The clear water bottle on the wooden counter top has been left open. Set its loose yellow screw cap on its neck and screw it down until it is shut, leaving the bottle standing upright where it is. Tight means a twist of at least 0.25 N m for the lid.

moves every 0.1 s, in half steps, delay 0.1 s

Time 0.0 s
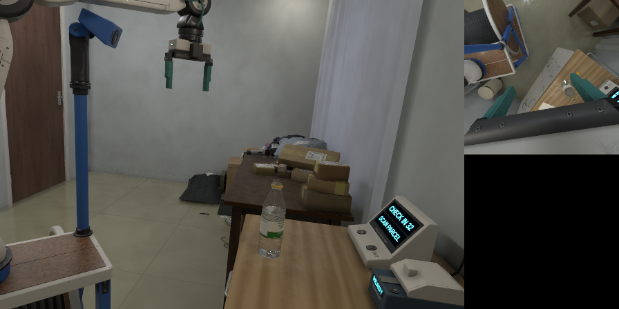C513 R468505482500600500580500560110

hold
R506502500500494500500
R516504498500484500500
R534508497500468500500
R554512495500450500500
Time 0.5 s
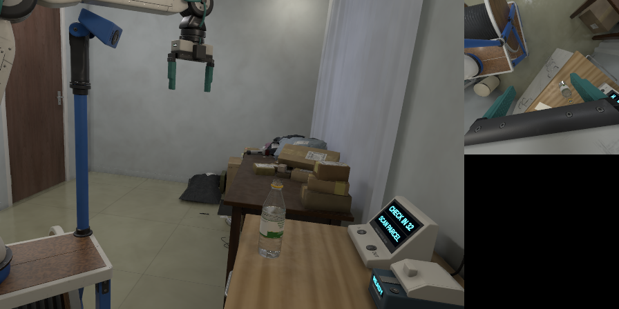C513 R471505482500600500574500567110

R572518495500438500500
R584520493500434500500
R590522493500432500500
R592524492500430500500
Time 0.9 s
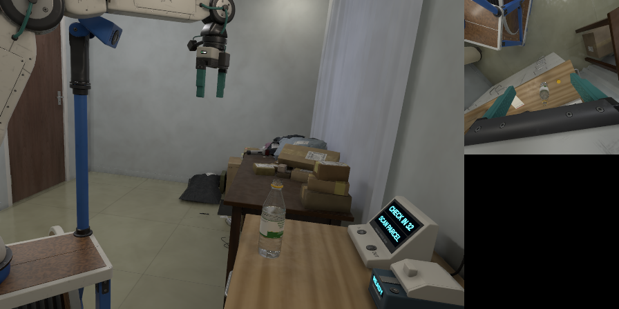C513 R487509481500600500535500594110

R590528493500430498500
R588532493500432498500
R586536493500432500500
R584542493500432500500
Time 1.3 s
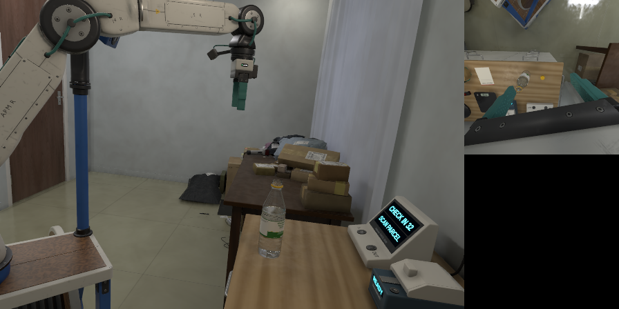C513 R507516479500600500482500598110

R580550493500432498500
R574556495500430498500
R568562495500430498500
R562568495500432498500
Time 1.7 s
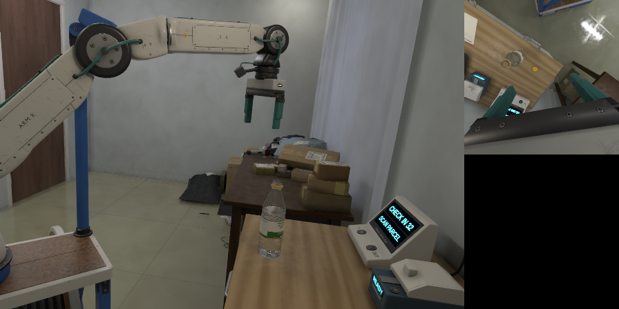C513 R525528478500600500434500575110

R554574495500432500500
R550580495500432500500
R542584495500432498500
R536584497500432498460
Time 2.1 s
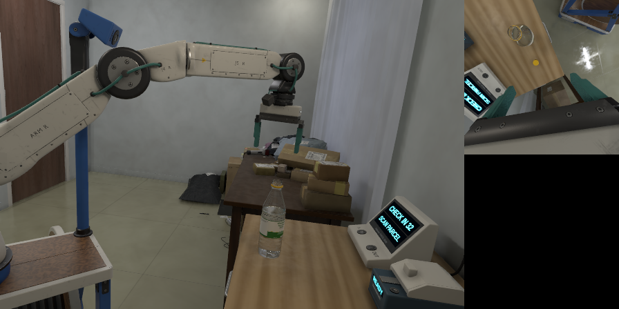C513 R537545477500600500405500531110

R530586498500432500460
R526590498500432500460
R520590498500430498500
R516592498500430498500
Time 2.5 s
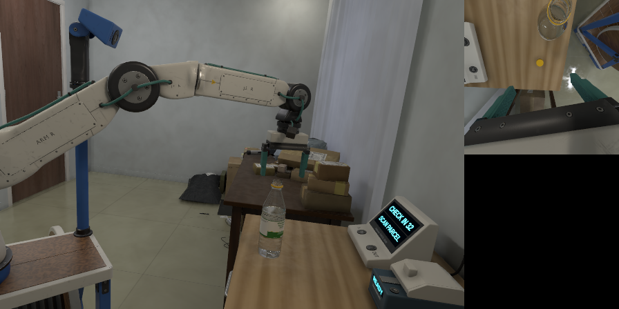C513 R543565476500600500402500479102

R514590500500432500474
R510592500500432500500
R506582500500434498500
R504572498500436500500
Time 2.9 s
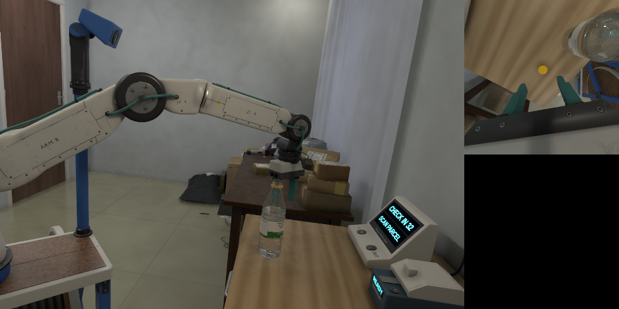C513 R546585476500600500427500432060

R502560500500448500500
R502548500500464500500
R500532500500480500500
R500520500
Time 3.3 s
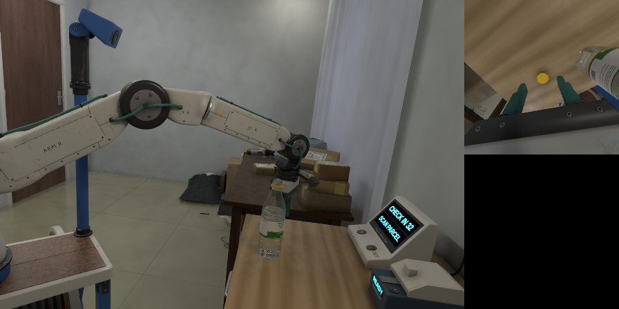C513 R547597476500600500455499411060

R500510500
R500506500
hold
hold
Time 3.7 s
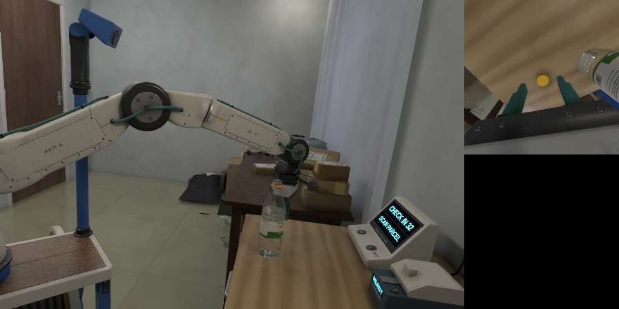C513 R547600476500600500456499410060

R498500500
R496508502
R494518502500500498486
R490530504
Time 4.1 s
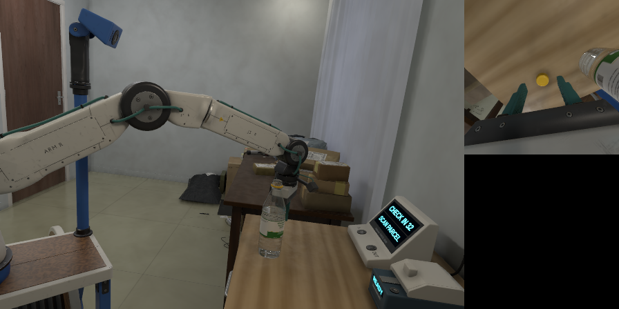C513 R546601476500600500455500410060

R490534504
R494534502
R496528500
R498518500
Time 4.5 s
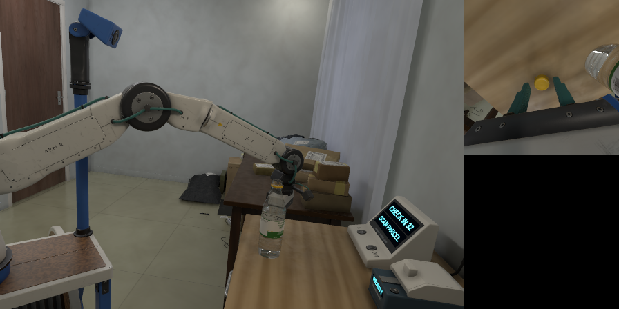C513 R544609477500600500455500410046

R500508500
R500504500
hold
R500500500500500500460
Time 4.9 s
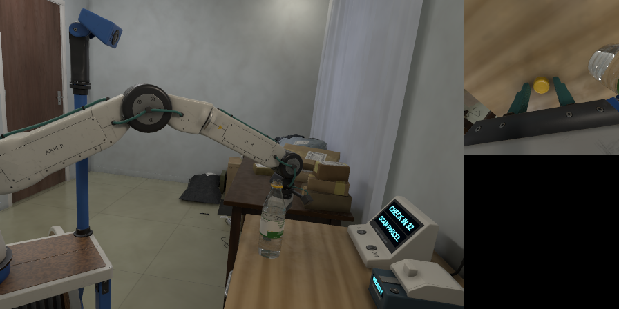C513 R544611477500600500455500410046

R500498500500500500460
R500498500500500500460
hold
R500500500500500500468
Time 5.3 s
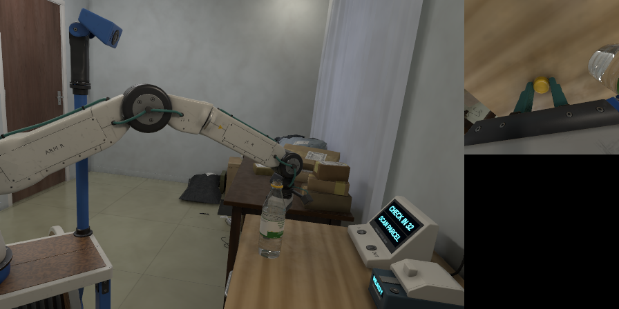C513 R544610477500600500455500410030

hold
hold
hold
hold
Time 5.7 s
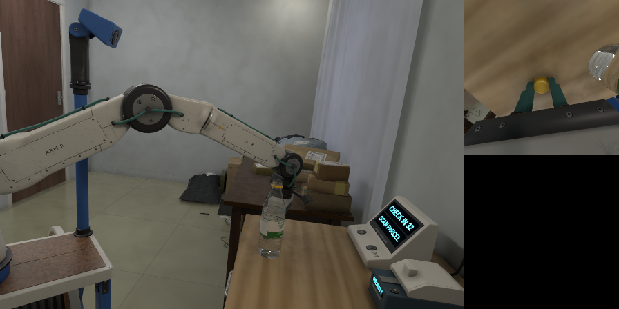C513 R544611477500600500455500410031

hold
R500488500
R500470500
R500444498
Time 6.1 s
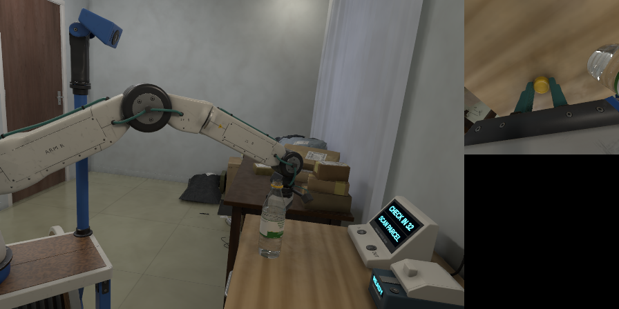C513 R544609477500600500455500410031

R498424498
R498402496
R496392494
R496386490
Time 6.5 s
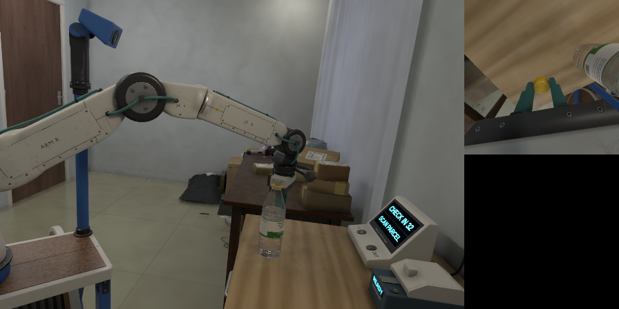C513 R544590476501600500455500410031

R494390484500498502500
R492390476
R490392470
R483398456
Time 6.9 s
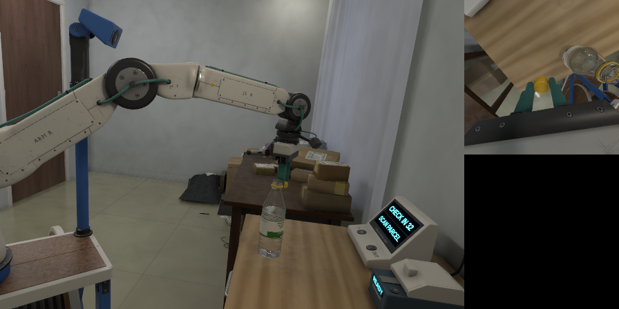C513 R543565472500600500456500410031

R479410442
R475432430
R473458426
R477486432
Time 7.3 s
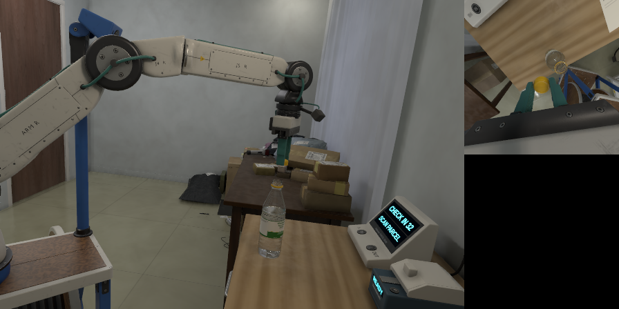C513 R538548458500600500456500410031

R481508450
R490518470
R496516488
R500512496
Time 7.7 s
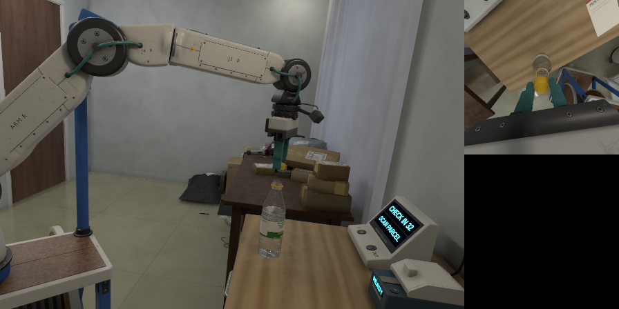C513 R534549449500600500456500410031

R500508500
R500504500
R500502500
hold
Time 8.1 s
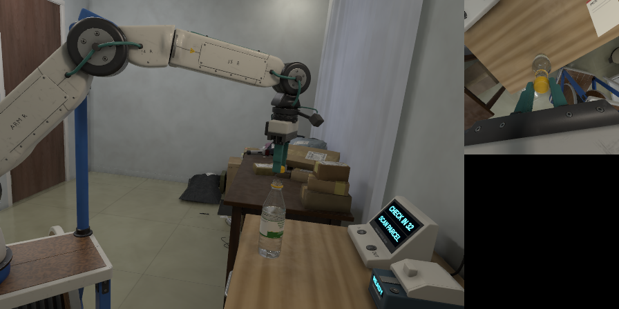C513 R534551449500600500456500410031

hold
hold
hold
hold
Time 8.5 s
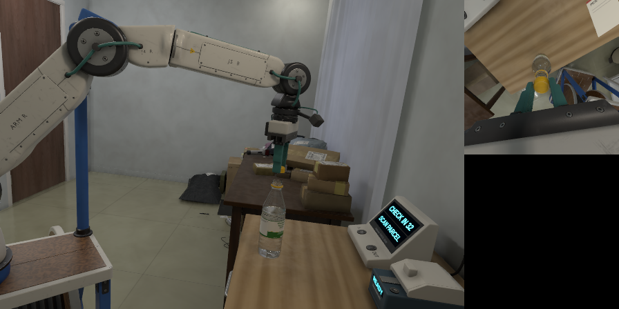C513 R534551448500600500456500410031

R500510500
R500520500
R500524500
R498524500
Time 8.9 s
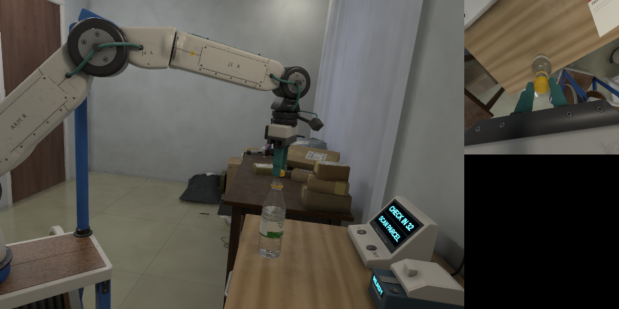C513 R535554448500600500456500410031

R500518500
R500514500
R500512500
R500508500
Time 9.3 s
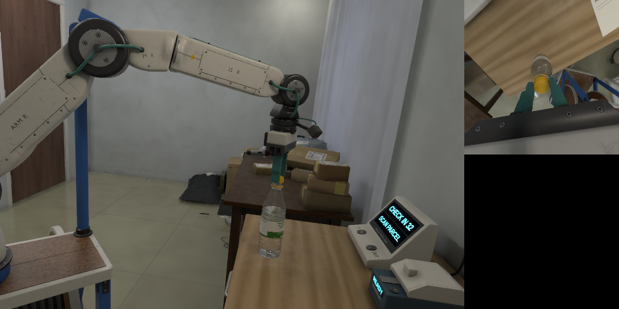C513 R534558448500600500456500410031

R500504500
hold
hold
R500504500500508500500
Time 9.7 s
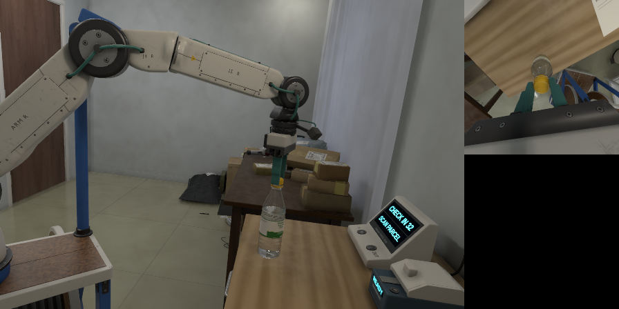C513 R534559449500600500456500410031

R500508500500520500500
R500514500500544500500
R500520500500572500500
R500526500500588500500
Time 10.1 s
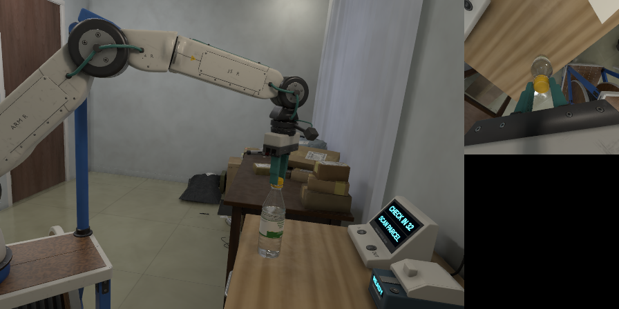C513 R534559449500600500435500424031

R500528500500594500500
R502532500500594500500
R502532500500592500500
R502532500502594500500
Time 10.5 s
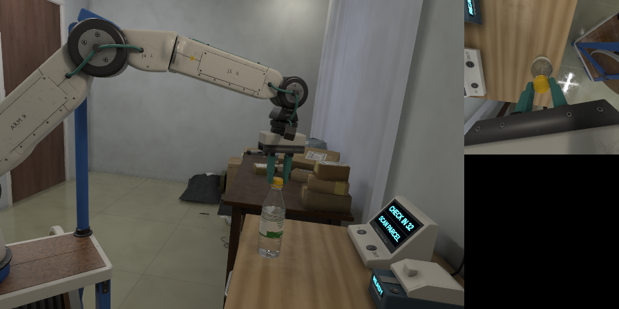C513 R534559449500600500401500484031

R502534500502594500500
R502534500500594502500
R502534500500594502500
R502534500500592502500
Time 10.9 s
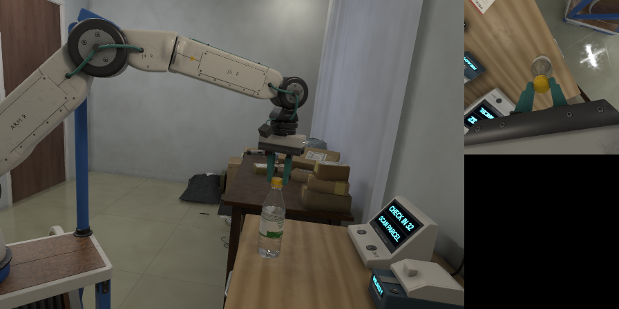C513 R535559449500600500415500553031

R502534500500592502500
R500534500500594500500
R500534500500594500500
R502532498502594502500
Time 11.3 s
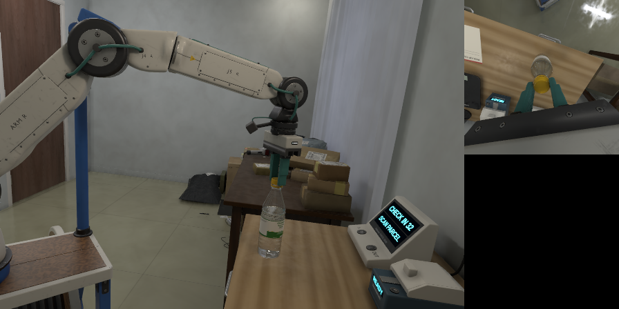C513 R534559449501600500470501595031

R502534498502594502500
R500534500500594502500
R500534500500594502500
R502534500500592502500
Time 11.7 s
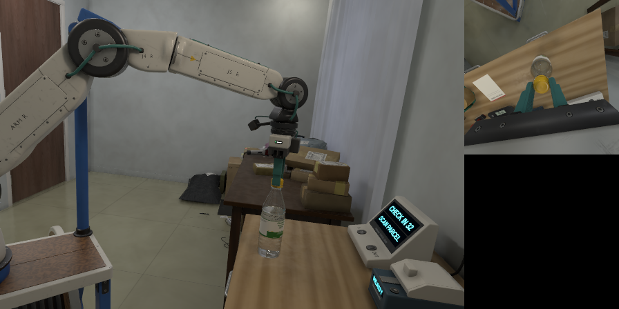C513 R535559449501600500540500592031

R500534498502594502500
R500534500502594500500
R500534500500594500500
R502534500500594502500
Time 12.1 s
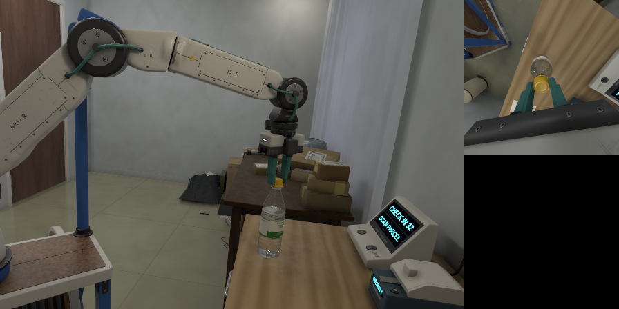C513 R534560449501600500590499543031

R502534498502592502500
R500534500500590502500
R500534500500584500500
R500534498500568500500
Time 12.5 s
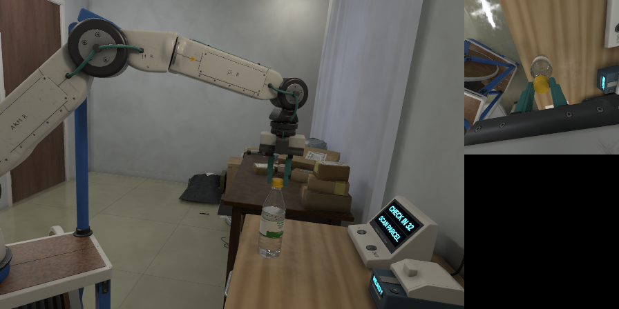C513 R535560449501600500597499477031

R500534498500546502500
R500534500500526502500
R500534500500512502500
hold
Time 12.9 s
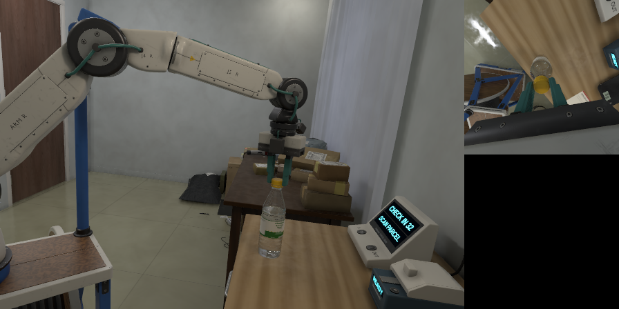C513 R535560448501600500587499450031

hold
R498520500
R500508500500502502517
R500506500500502502500
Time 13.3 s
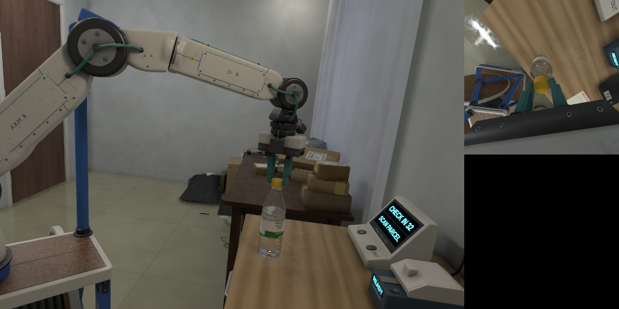C513 R535560448501600500586499450031

hold
hold
R498498500500500500540
R498484498500500500540
